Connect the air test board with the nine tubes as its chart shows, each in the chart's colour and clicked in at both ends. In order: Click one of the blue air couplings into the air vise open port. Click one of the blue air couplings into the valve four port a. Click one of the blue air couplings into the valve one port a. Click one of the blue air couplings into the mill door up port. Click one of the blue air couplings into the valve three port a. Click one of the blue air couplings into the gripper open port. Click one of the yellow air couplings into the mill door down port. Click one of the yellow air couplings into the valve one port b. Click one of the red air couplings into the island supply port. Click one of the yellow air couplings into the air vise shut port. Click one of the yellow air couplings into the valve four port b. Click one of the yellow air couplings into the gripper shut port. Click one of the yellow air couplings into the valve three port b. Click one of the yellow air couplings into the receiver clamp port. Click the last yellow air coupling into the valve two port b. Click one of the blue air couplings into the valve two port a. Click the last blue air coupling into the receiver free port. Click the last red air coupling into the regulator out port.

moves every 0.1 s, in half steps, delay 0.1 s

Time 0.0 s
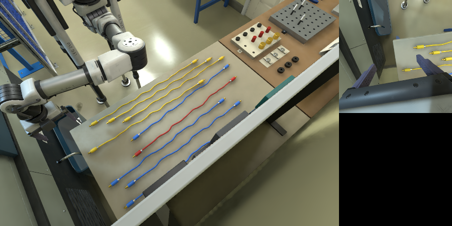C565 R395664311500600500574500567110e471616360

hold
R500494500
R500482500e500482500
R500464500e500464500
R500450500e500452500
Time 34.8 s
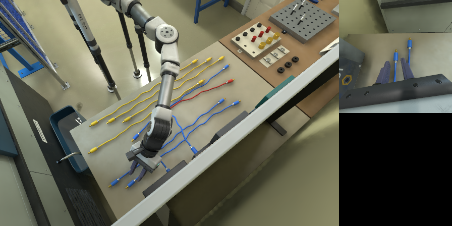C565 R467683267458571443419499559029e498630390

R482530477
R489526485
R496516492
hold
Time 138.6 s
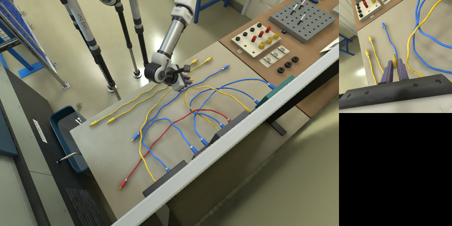C565 R525674373563570533532516407013e520594428

R478450409519536504500
R478454409519536501500
R476460408519536501500
R476466408519536501500
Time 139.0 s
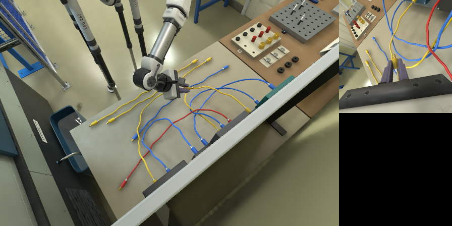C565 R520663354569567527508530405013e513589415

R476470405518536498500
R479472405519536497500
R475470402518536495500
R474468401518534495500
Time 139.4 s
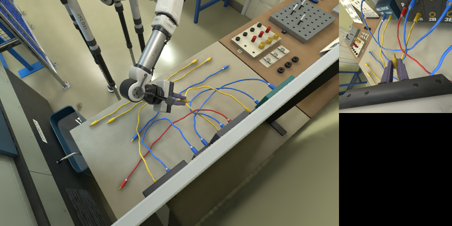C565 R516657335575564518485543411013e504588403

R472468400519536494500
R472470400517536493500
R474470401517536490500
R478472402517536490500
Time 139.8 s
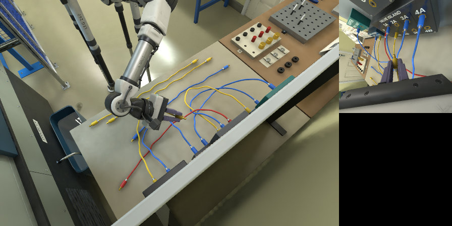C565 R510650315580559507466555424013e493589391

R479478407517536490500
R482490417515536489500
R486512439514534488500
R493536461511530488500
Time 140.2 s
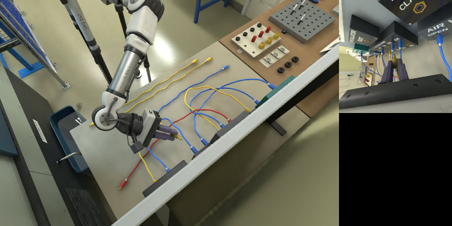C565 R505646296585553493454567442013e483591383

R499560480510528490500
R506572492510526490500
R517568500507520493500
R529554503503512495500
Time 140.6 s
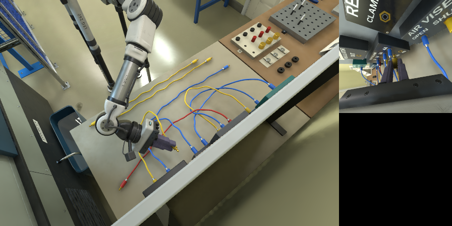C565 R505656290586547480449575457013e483595381

R537542506
R543538508
R546534508
R544532506
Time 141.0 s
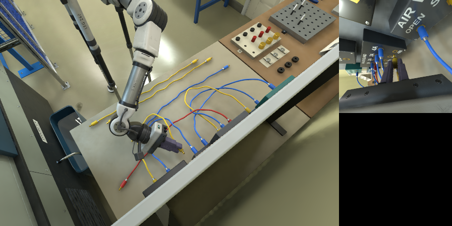C565 R512666291586545476449577461013e487600382

R536524501
R528514495
hold
R502502497
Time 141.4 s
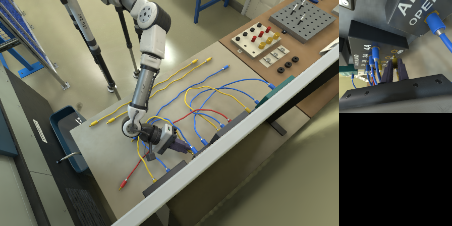C565 R520671291586545476449577461013e489603383

hold
hold
hold
R502500497
R505502493
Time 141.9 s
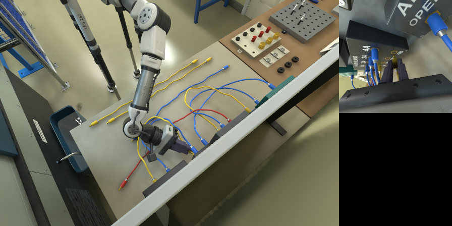C565 R520671291586545476449577461013e489604383

R506502492
R506502492
R507500490
R507502490
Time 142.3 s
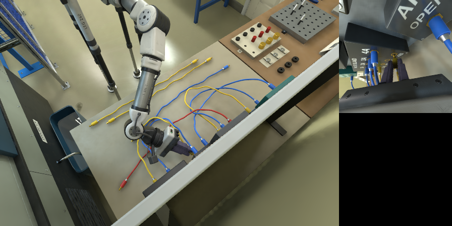C565 R521671289586545476449577461013e488605383

R506502492
R507500490500502500500
R510500490
R510500490
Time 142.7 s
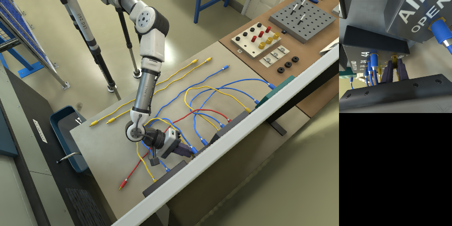C565 R523671288586545476449577461013e488606382

R511500488
R510500485
R511500484
R511500484
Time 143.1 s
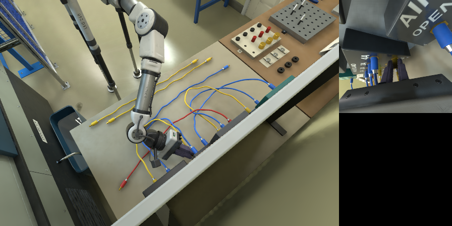C565 R523671287586546477449577461013e487607381

hold
hold
R508500489
R507500490
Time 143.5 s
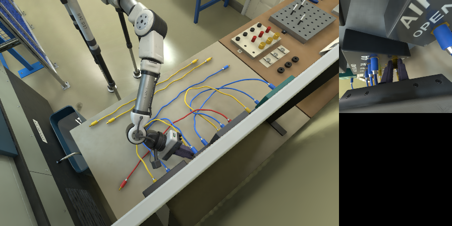C565 R524671287586546478449577461013e486608381

R505500493
R502500497
hold
R502500497
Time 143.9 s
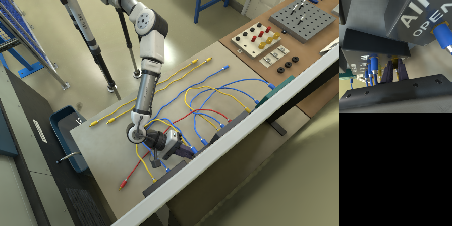C565 R524671287586545476449577461013e487607381

hold
hold
R500500500
R499500502
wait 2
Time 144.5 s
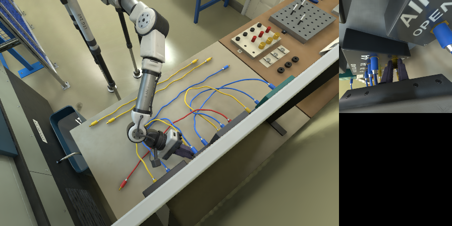C565 R524671287586545475449577461013e488607382

R499500502500500500515
R499500502500500500510
hold
hold
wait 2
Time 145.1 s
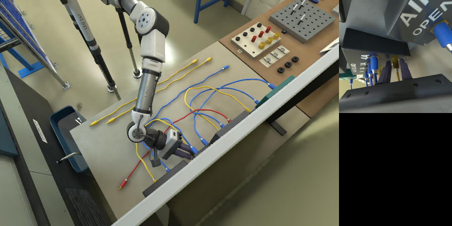C565 R523671287586545475448577461023e488606382

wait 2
R486498517
R474496531
R465488529
R462480520
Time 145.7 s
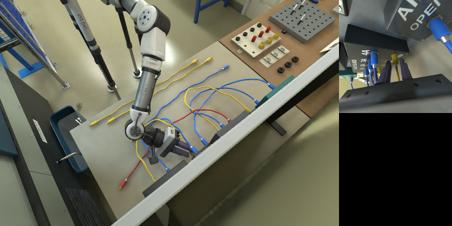C565 R521671290586545475448576461023e489604383

R455474505
R453468497
R455466491
R458464490502498501500
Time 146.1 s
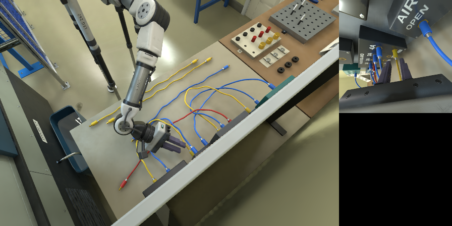C565 R512666292586545475448576461023e488600383

R464456492499494502500
R471444497497490505500
R483430503492484509500
R489422509490478510506
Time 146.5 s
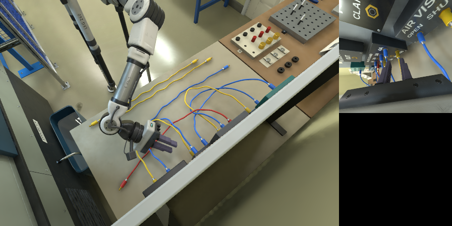C565 R505657290586546478449575459023e484596382

R479436534488472514500
R463460560485470514500
R473492588484468513500
R490514605484466513500
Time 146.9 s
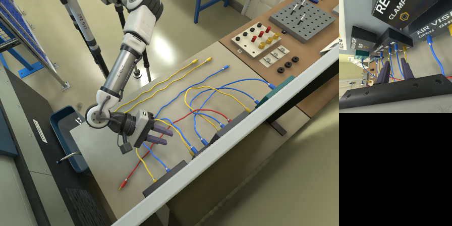C565 R500644297584553489451566444029e484589384

R509530613485466511500e552484548
R519536616483468510500e554484555
R525536615482468509500e558490560
R529534615482466509500
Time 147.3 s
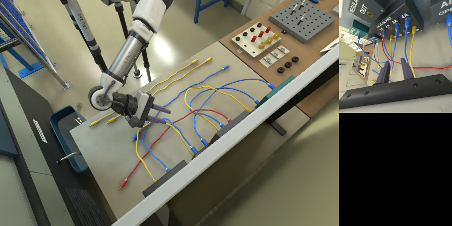C565 R500648319581559500460555426029e494585393

R532534615482466509500
R534534616483468507500
R531532617481468506500
R528530617481468503500
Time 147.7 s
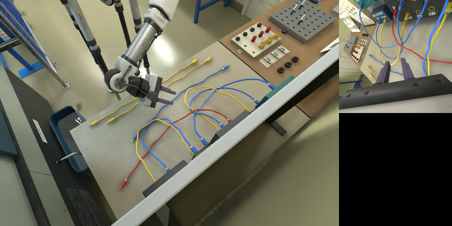C565 R506655342576564509476542413029e505584407

R526532616481468503500
R526534616481468503500
R525534615479466502500
R525532615480468501500
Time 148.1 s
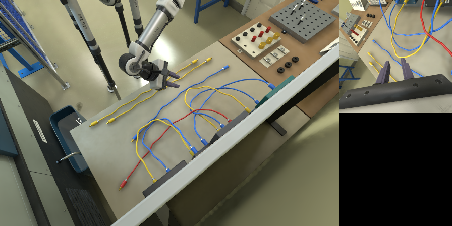C565 R511661365572568516495528404029e515584424

R526534613481468499500
R526534613481468496500
R527534612481468496500
R527534609481470496500
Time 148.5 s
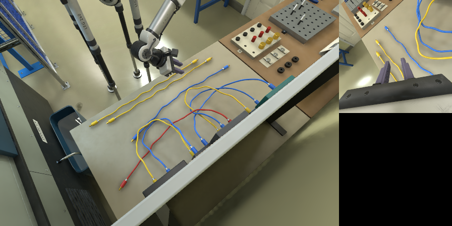C565 R517668388568570522517514402029e520585443

R531540599483472496500
R530546582488478496500
R528548551494486498500
R520544524
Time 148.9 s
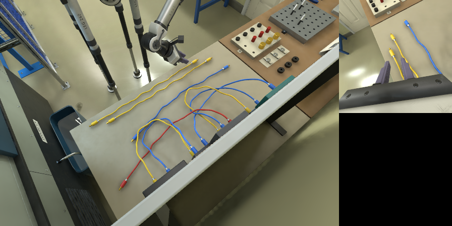C565 R523676408565571526536501407029e522588461

R513528506
hold
hold
hold
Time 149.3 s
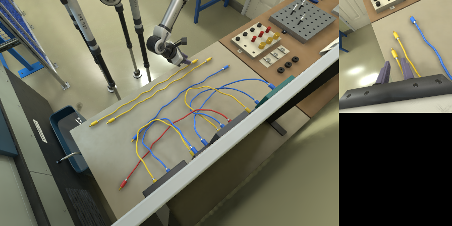C565 R526682412565571527538500408029e523591463

R515504506500502500500
R531510515e500514534
R541518519498502499500e503532548
R538526519e503532538
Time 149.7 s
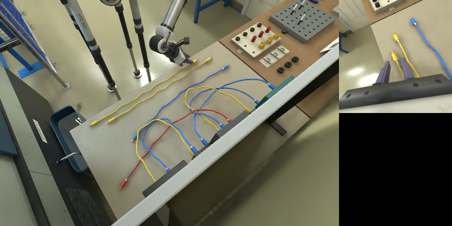C565 R530683413565571527538500407029e523592466

R530530513e502522521
R519526508
R509518504
hold
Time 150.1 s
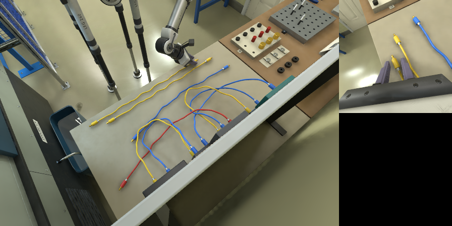C565 R535689416566571526537500407029e524597471

hold
R500498500500502500470
hold
hold
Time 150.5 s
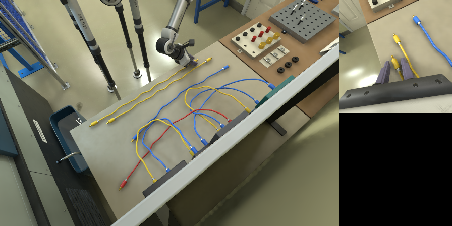C565 R535689416566571525536500407029e524598471

hold
hold
hold
hold
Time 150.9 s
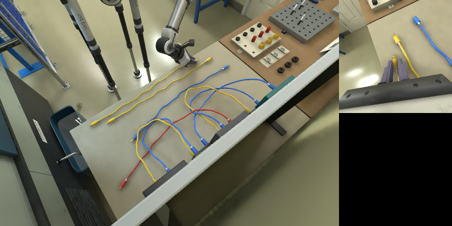C565 R535689416566571525536500407013e524597471

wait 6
R505484489500506503500
R514462476498514506500
R524438458498524510500e485476543
R528422449496532512500e481482555
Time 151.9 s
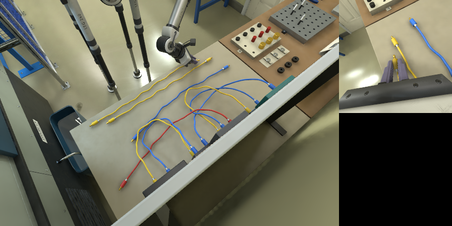C565 R537686414566572522532500405013e523594473

R533412442495536514500e480492557
R535408439496538512500e480482542
R537414436499538512500e486484527
R541418431500540507500e496504512
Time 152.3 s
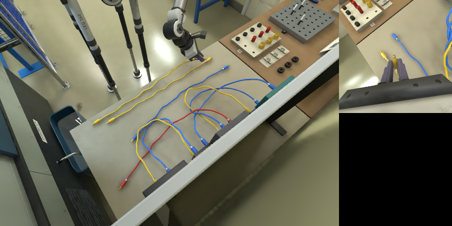C565 R543669402562579506509500400013e519591483

R547424423499540504500e504512501
R552428419499540502500
R552434415500540497500
R551440413499540494500
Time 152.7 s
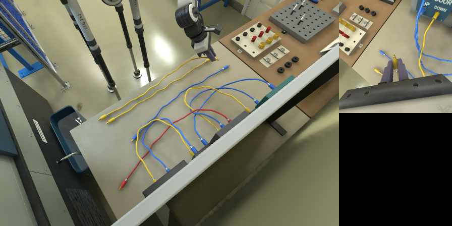C565 R552653387557581489481500402013e519591483

R551444413497540493500
R553444413496540495500
R553446413496540495500
R553450410495540494500
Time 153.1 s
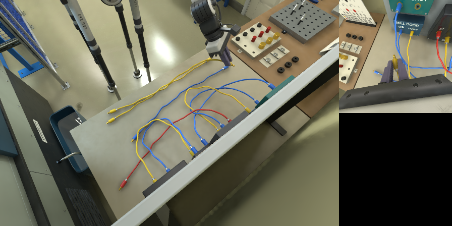C565 R563640369555579472455500411013e521591475

R552468412494540491500
R549492415494540491500
R548524421491538492500
R545546429491532492500
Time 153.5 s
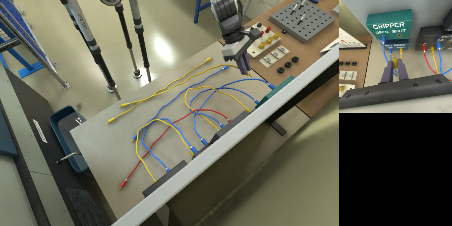C565 R573633351548575455431500427013e524595465

R537544443493522493500
R527526458496512495500
R513510478
hold
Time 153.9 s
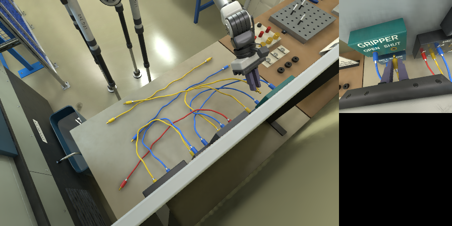C565 R581640339542571444420500440013e526605457

hold
R500500500
hold
hold
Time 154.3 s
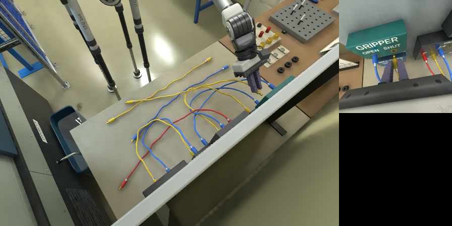C565 R582641338543571444420501440013e526605456

R502500497
R505500493
R504502491
R504502491
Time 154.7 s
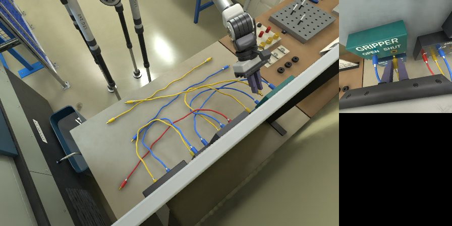C565 R582640338543571444420501440013e526605455

R507500490
R507500490
R507500490
R506498492
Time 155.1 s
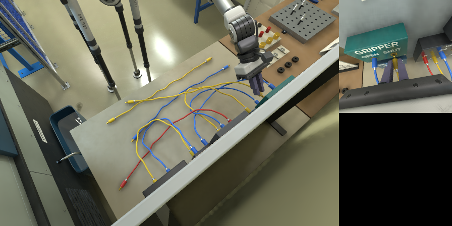C565 R583641335543571444420500440013e526606453

R506498492
R508498489
R508498489
R510498490
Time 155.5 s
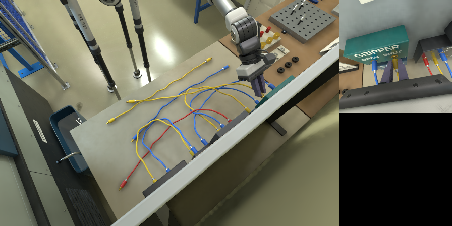C565 R585641334542571444420501440013e526606450

R511500488
R512500486
R511500484
R510500485
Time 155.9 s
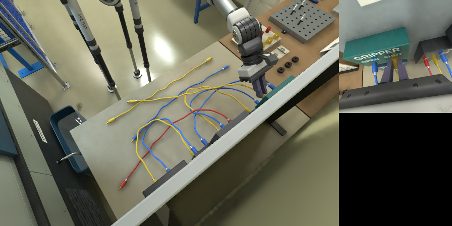C565 R585641333542572445420500440013e526606448

R509500487
hold
R507500490
R506500492
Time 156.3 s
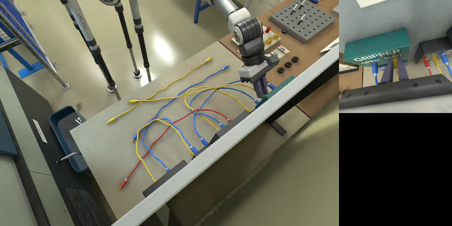C565 R586640333542573445420501440013e526606447

R502500494
R500500497
hold
hold
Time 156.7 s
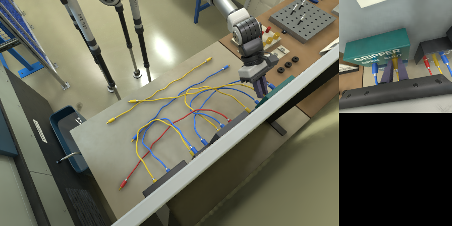C565 R586641333542571444420501440013e526606448

hold
R497500500
R496500502
R495500504
hold
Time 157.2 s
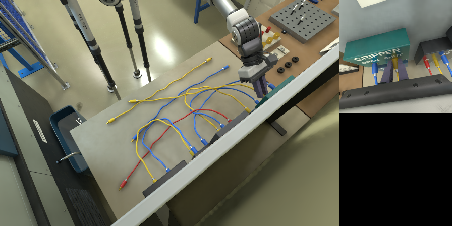C565 R586641333543571444420501440013e526606449

hold
R497500500
R498500499500500503514
R500500497499500502511
hold
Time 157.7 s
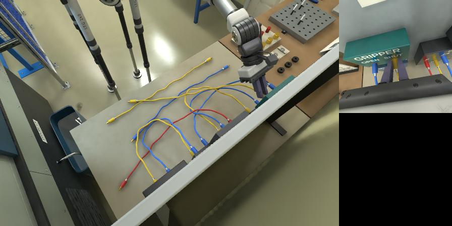C565 R586641333543571444420500440013e526606449

hold
hold
hold
hold
